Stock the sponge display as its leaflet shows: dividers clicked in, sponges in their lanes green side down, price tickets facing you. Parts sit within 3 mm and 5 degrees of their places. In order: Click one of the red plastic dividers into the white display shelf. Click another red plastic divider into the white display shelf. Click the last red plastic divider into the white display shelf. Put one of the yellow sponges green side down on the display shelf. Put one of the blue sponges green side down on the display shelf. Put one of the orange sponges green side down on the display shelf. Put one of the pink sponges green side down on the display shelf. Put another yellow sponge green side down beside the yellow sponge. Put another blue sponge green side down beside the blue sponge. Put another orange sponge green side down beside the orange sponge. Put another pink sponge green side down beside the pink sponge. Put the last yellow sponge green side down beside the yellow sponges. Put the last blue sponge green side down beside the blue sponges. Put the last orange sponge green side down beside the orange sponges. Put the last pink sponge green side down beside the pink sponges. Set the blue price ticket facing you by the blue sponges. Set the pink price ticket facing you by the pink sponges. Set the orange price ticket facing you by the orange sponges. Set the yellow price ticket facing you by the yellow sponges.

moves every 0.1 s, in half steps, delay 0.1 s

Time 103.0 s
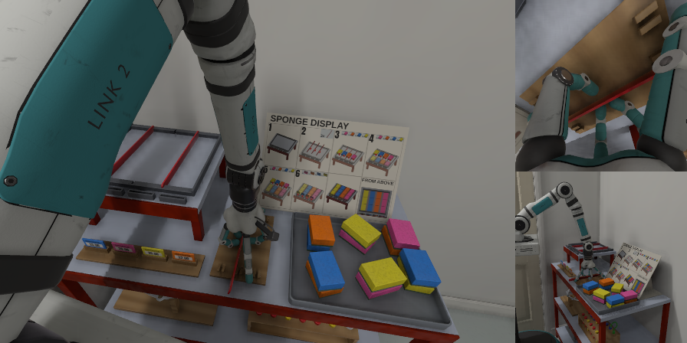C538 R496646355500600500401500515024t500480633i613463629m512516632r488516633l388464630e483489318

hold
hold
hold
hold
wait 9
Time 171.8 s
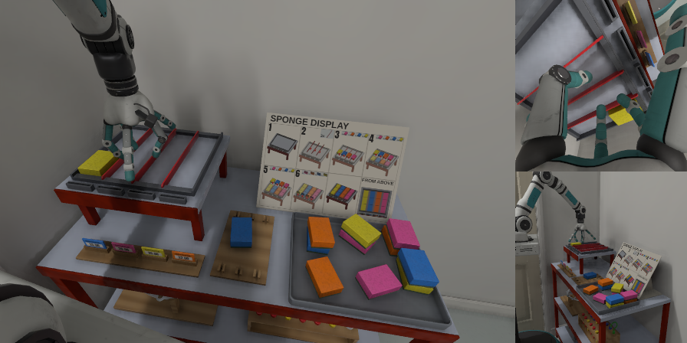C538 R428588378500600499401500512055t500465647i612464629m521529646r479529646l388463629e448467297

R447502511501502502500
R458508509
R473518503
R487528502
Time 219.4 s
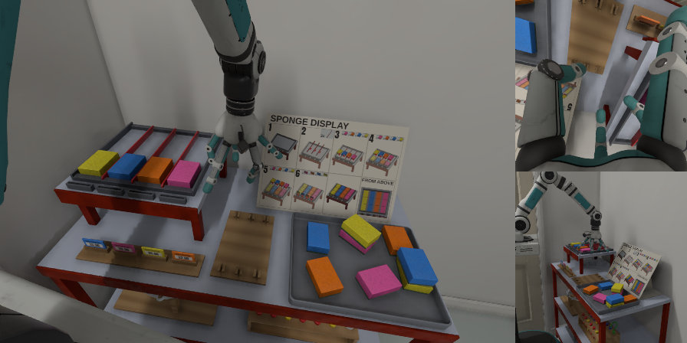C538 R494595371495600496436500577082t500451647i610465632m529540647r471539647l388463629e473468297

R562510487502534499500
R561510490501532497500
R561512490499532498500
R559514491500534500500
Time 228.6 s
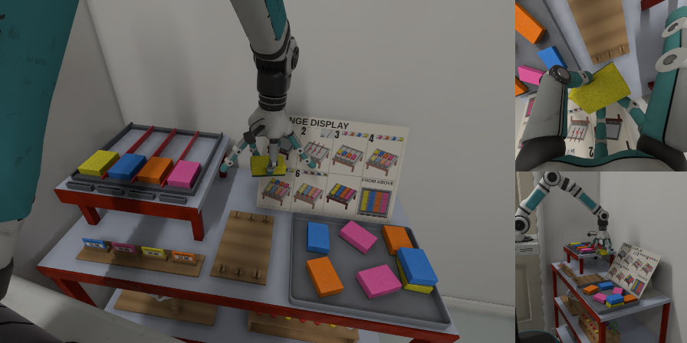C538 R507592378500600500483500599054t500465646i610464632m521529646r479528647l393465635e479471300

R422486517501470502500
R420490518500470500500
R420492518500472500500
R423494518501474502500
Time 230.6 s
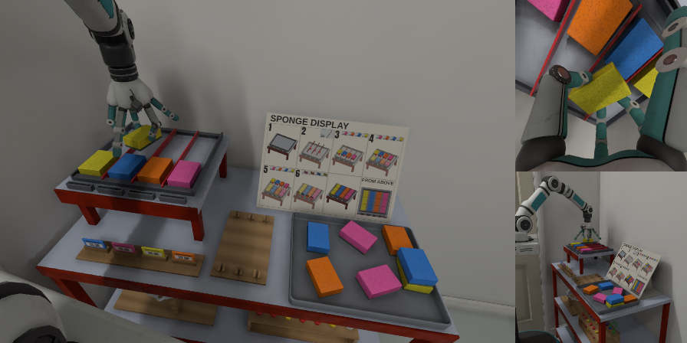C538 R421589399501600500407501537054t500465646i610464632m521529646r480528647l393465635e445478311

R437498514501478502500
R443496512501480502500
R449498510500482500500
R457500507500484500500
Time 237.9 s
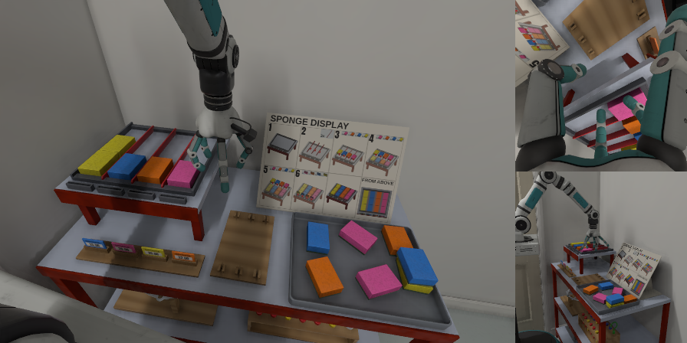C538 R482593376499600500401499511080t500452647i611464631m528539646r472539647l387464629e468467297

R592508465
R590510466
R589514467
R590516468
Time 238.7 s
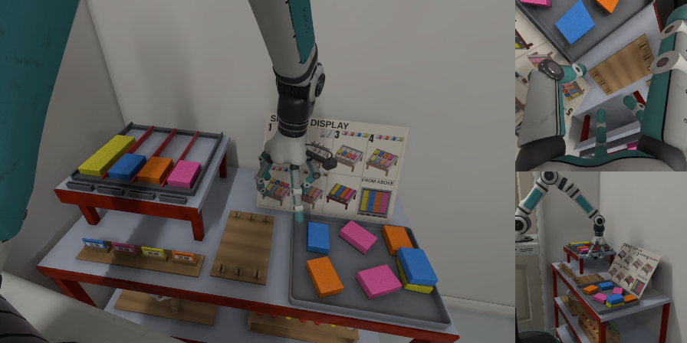C538 R524600361499600500401499511080t500452647i611464631m528539646r472539647l387464629e487470296

R589520467501498497500
R589518467
R589518467
R589518467
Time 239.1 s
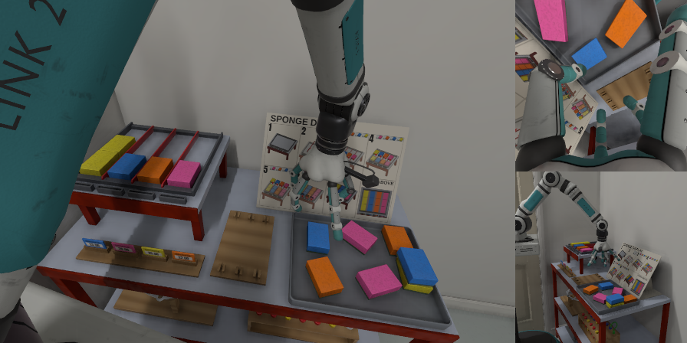C538 R543605355499600500401499510080t500452647i611464631m528539646r472539647l387464629e496475295

R589520467
R589520467
R587520465
R587520465
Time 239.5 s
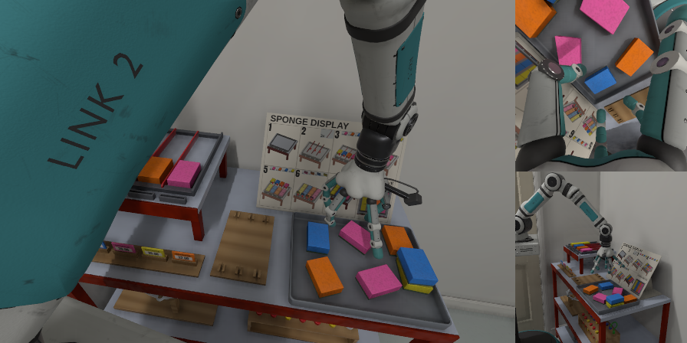C538 R560609349499600500401499510080t500452647i611464631m528539646r472539647l387464629e505480295

R587520465
R587520468
R585520469
R578520469
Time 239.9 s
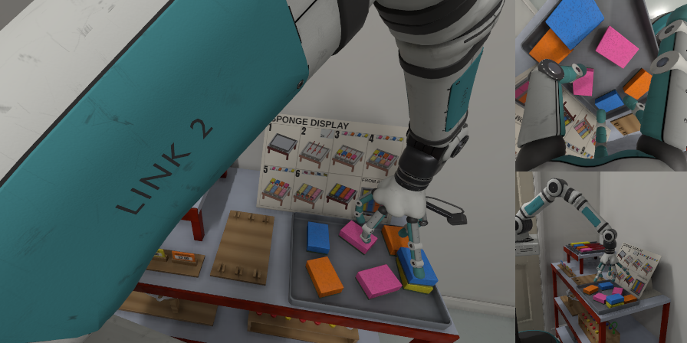C538 R582614341499600500401499510080t500452647i611464631m528539646r472539647l387464629e518490293

R570518472
R563518475
R555522478
R540532485
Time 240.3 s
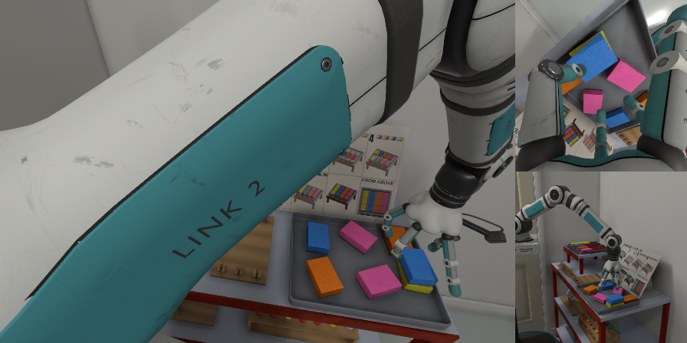C538 R597619335499600500401499510080t500452647i611464631m528539646r472539647l387464629e526500291

R525538490
R509538496
R502534499
R498530501
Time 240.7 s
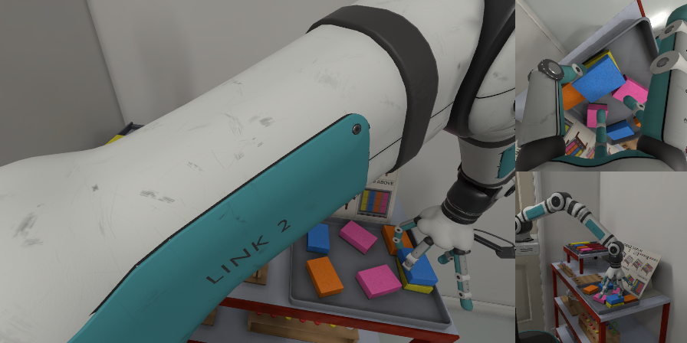C538 R602627334500600500401500510080t500452647i611464631m528539646r472539647l387464629e530507292

R500526500500498500500
R499516498
R497508499
R496504498
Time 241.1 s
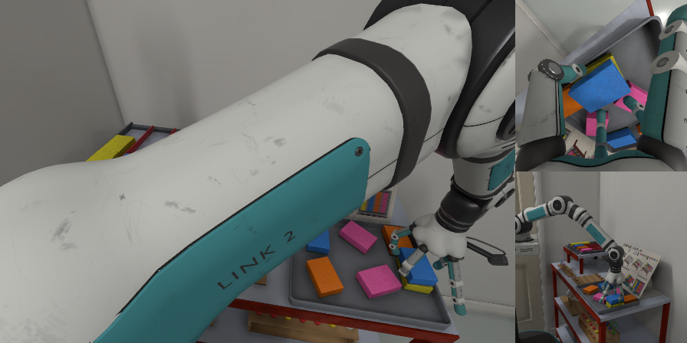C538 R602632334499600500400499509080t500452647i611464631m528539646r472539647l387464629e531510292

hold
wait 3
R497498499
R496498501
R494498502
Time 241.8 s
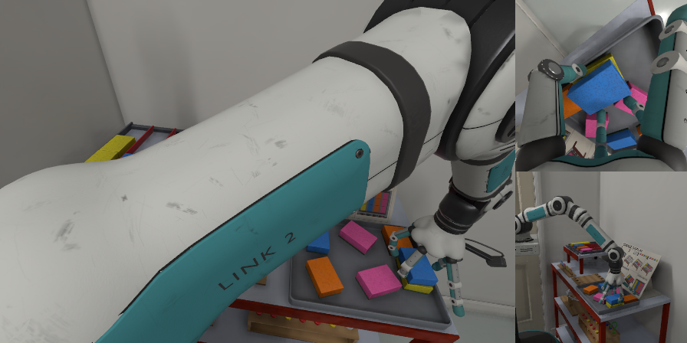C538 R602633334499600500400499509080t500452647i611464631m528539646r472539647l387464629e531510293

hold
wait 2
Rt500503500m498497500r502497500
Rt500507500m496495500r504494500
Rt500510500m494492500r506492500
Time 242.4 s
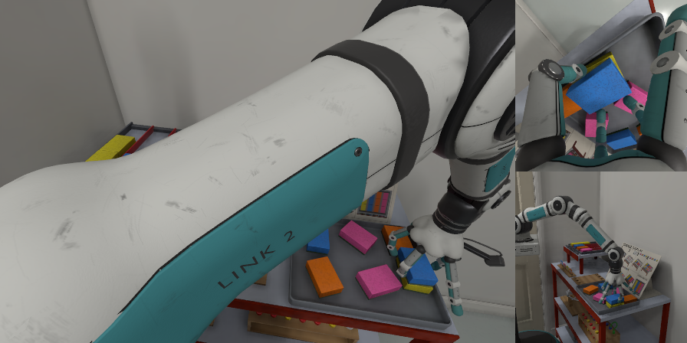C538 R602633334499600500400499509074t500455647i611464631m527537646r473537647l387464629e531510293

Rt500505500m494492500r503496500
Rt500505500m498496500r503496500
Rt500501500m500499500r501499500
Rt500505499i501500499m499499499r502497499l501500501
Rt500507498i498501502m497496499r504495498l505501505
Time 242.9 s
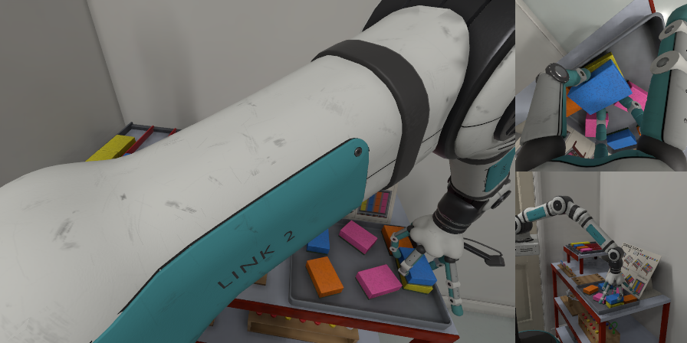C538 R602633334499600500400499509062t500460647i611464631m523532646r477532647l387464629e531510293

Ri494502505l506502505
Rt500507498i493502506m497495499r504494499l506502505
Ri493502506l506502505
Ri494502505m497495498l506502505
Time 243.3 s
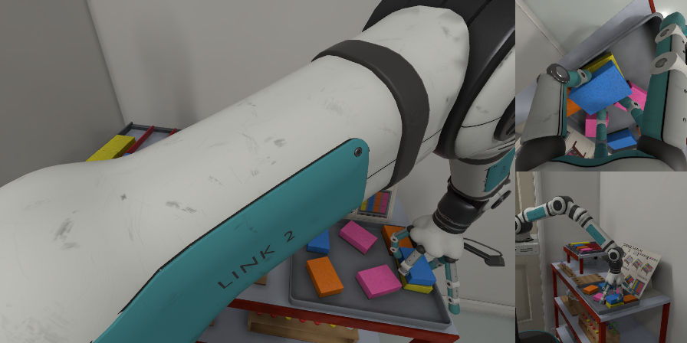C538 R602633334499600500400499509058t500463646i604466637m522530646r478530647l394466635e531510293

Rt500507498r503494498l506502505
R499496498m497495499l506502504
R499494498m497496499l505502503
R499492498
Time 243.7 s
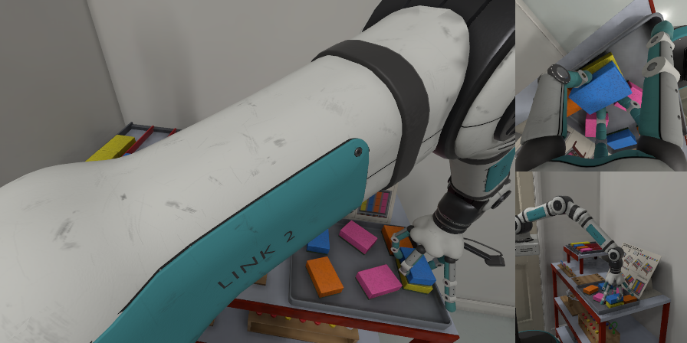C538 R602633334499600500400499509056t500464646i599468640m521529646r479529646l400468640e531510293

R497490499l505501503
R497484499r503496499l505501503
R497476499
R494468499
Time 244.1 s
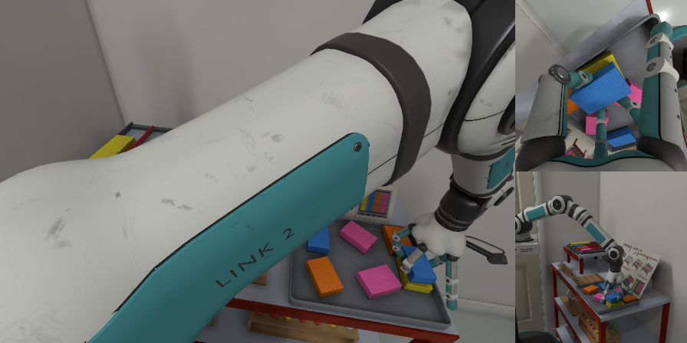C538 R602631334499600500400499509054t500465646i599468641m521529646r479528646l406469643e530509292

R493460500
R482458505
R467460512t500504499
R449466517i502499498l500500499
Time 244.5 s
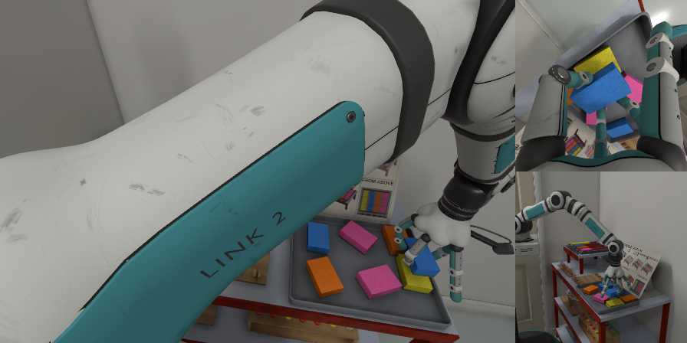C538 R599623335500600500400500509052t500466646i599468641m520528646r480528646l407469644e528503292

R437470521500502500500t500503500i503499498l499500499
R429470524t500502500i504498497m499498500r501498500l497499498
R427470525t500501500i506498495m500499500r501499500l495498497
R426472526i506498495m500500501l493498496
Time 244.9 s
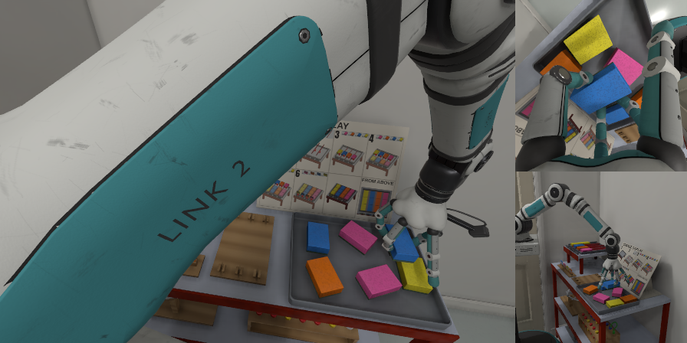C538 R586617340500600500401500510052t500466646i601467639m520528646r480528646l406469643e520493293

R426474526t500500499i506498495r501500500l492498495
R425474524t500499500i507498495r500500499l492498495
R426474526i507498494r499500500l494498495
R426472526t500501500i506498495r500499500l495498496
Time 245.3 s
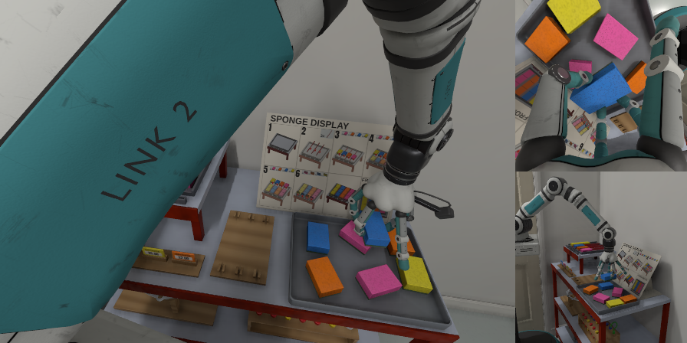C538 R568611346500600500401500510053t500465646i606466635m521528647r480528646l396466637e509483295

R426472526l496498497
R426474526t500501500i501500499l496499497
R427474525500502500500i501500499
R427472525
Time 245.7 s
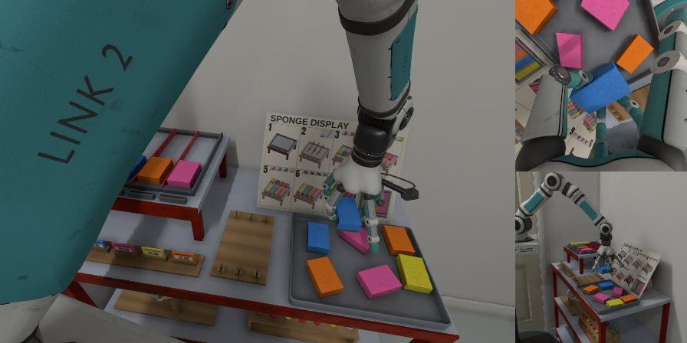C538 R554606352500600500401500510053t500465646i609465633m520528647r480528647l392465633e502478295

R427472525l498499499
R427472525499500503500
R427472525
R426472526
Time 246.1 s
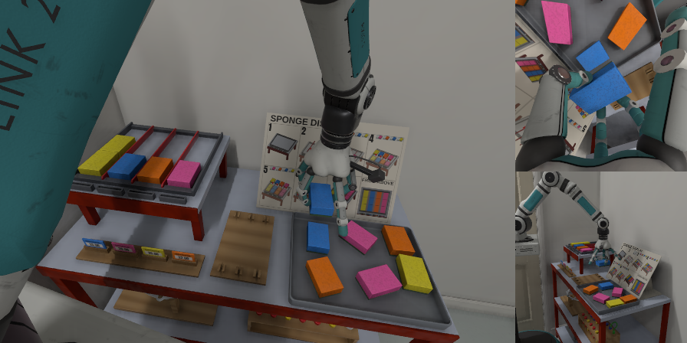C538 R539600357500600500401500511053t500465646i610465632m520528647r480528647l390464632e493473295

R426474526
R427476528
R427478528500502500500
R427480528
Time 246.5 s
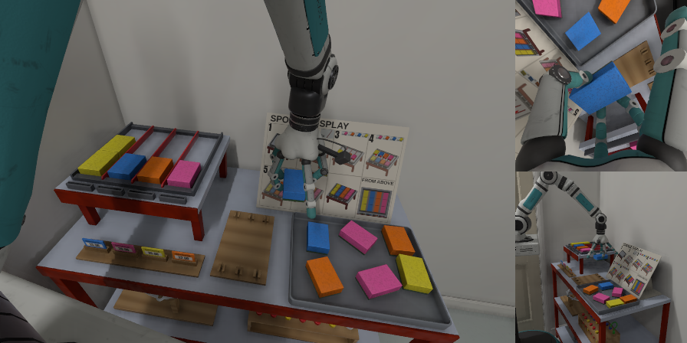C538 R523595364500600500401500511053t500465646i610465632m520528647r480528647l390464632e484469294

R426482526
R426482526
R424484527501500502500
R424488527
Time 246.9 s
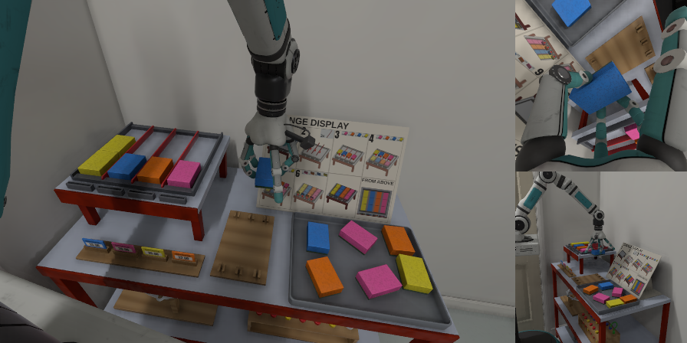C538 R504591370500600500401500512053t500465646i610465632m520528647r480528647l390464632e475467295

R424490527
R424492527
R424492527
R423496525
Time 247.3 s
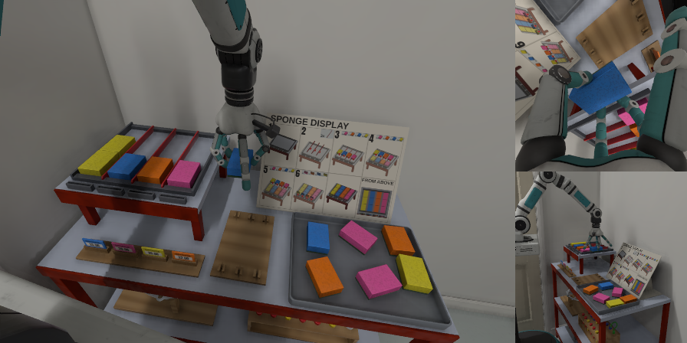C538 R488590377500600500401500512053t500465646i610465632m520528647r480528647l390464632e469467297

R423498525
R423498525
R424496527
R424496527
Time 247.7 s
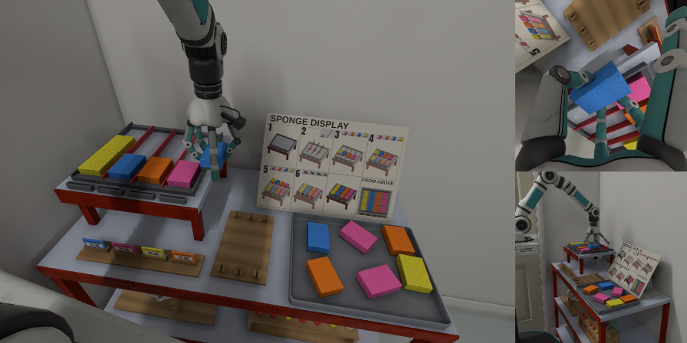C538 R471589383500600500401500512053t500465646i610465632m520528647r480528647l390464632e463468300

R426496526501502502500
R425498524
R424498527
R424496527
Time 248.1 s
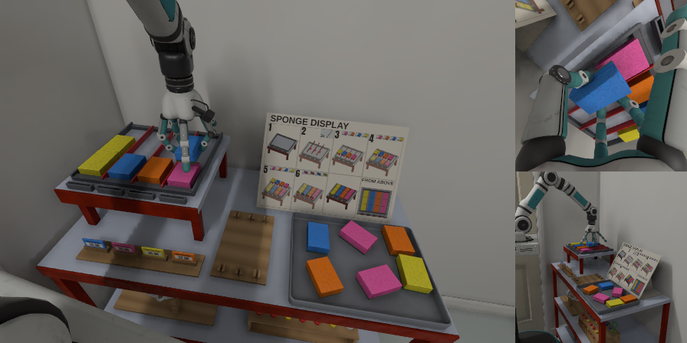C538 R456589388500600500401500513053t500465646i610465632m520528647r480528647l390464632e459470303

R426496526
R427496525
R427498525
R432496524
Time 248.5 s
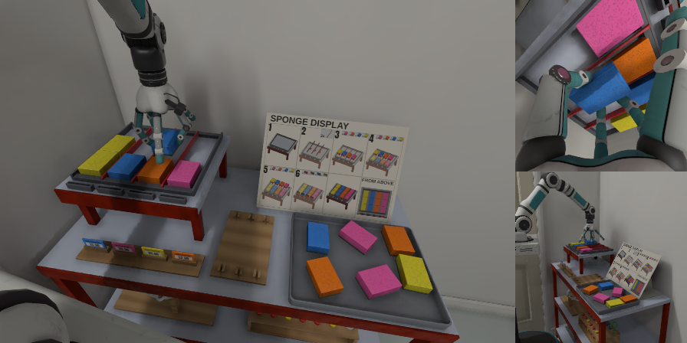C538 R438589395500600500401500513053t500465646i610465632m520528647r480528647l390464632e451474308

R438498523
R446498520
R452498515
R458500514
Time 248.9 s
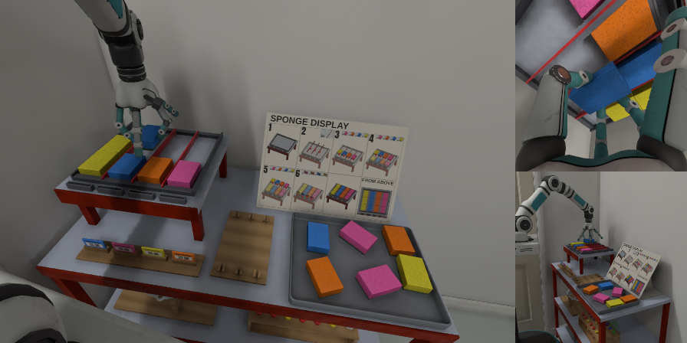C538 R425589400500600500401500513053t500465646i610465632m520528647r480528647l390464632e445479312

R466506511
R477514506
R488518501
R497514499
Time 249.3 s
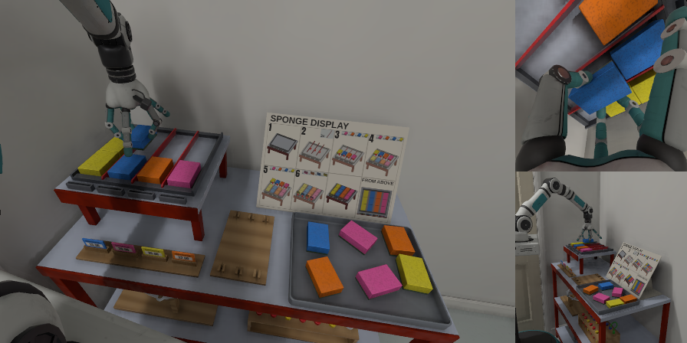C538 R420591402500600500401500513053t500465646i610465632m520528647r480528647l390464632e443481314

R502510499
R503504498
hold
R501498497
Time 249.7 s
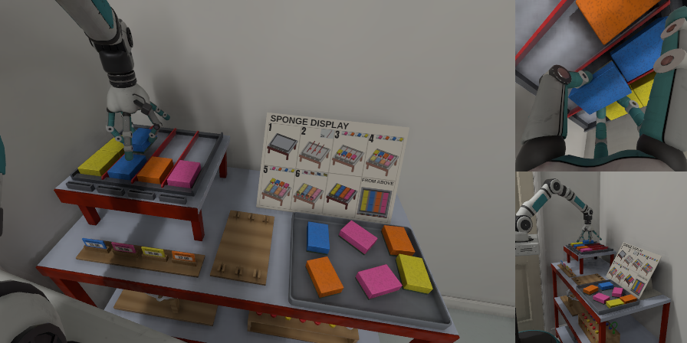C538 R420594402500600500401500513053t500465646i610465632m520528647r480528647l390464632e443482315

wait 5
R505498497
R507498496
hold
hold
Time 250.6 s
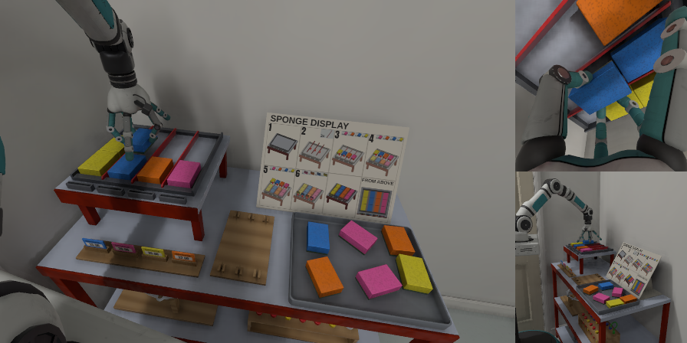C538 R420594402500600500401500513053t500465646i610465632m520528647r480528647l390464632e443482315

hold
R499498498500502500500
hold
R499500498
R501504497
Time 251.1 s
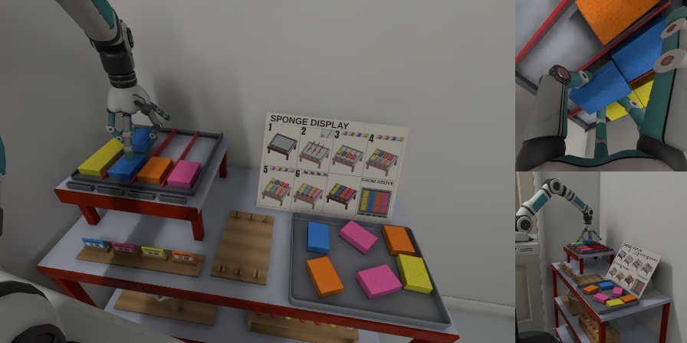C538 R420594402500600500401500514053t500465646i610465632m520528647r480528647l390464632e443482315

R501508497
R502510499
R502512499
R502514496
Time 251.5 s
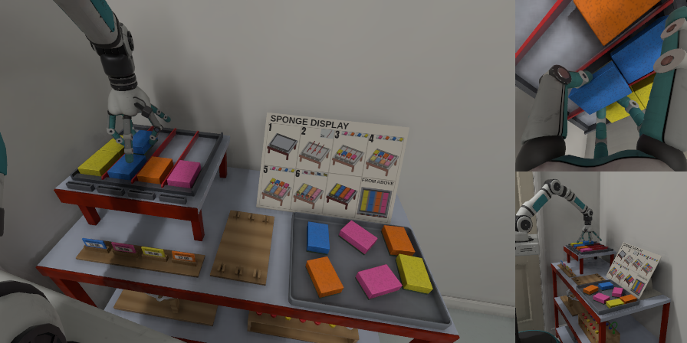C538 R420596402500600500401500514053t500465646i610465632m520528647r480528647l390464632e442483316

R502512496
R501510497
R501506497
R501504497
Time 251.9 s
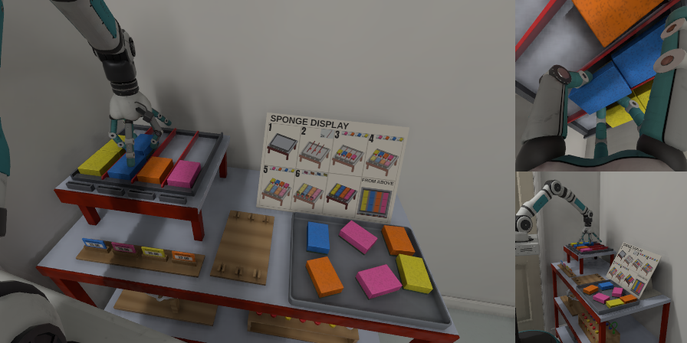C538 R420599402500600500401500514053t500465646i610465632m520528647r480528647l390464632e442484317

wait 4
Rt500501500
Rt500499500m500501500r500501500
Rm501501500r499501500
Rt500498500m501502500r499502500
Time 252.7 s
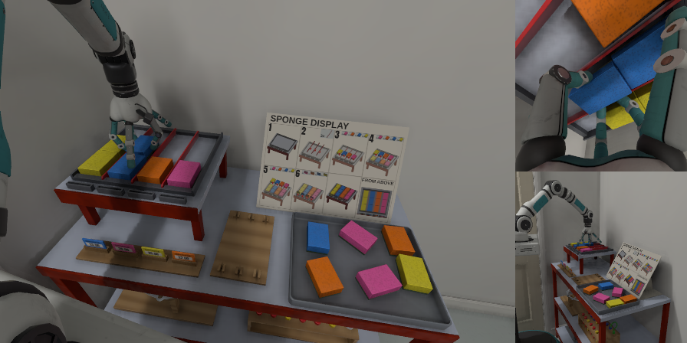C538 R420600402500600500401500514054t500465647i610465632m520528647r480528647l390464632e442485317

Rt500498500m502502500r498502500
Rt500495500i501499499m503504500r497504500l499500499
Rt500493500i502499498m504505500r496506500l498499498
Ri502499498
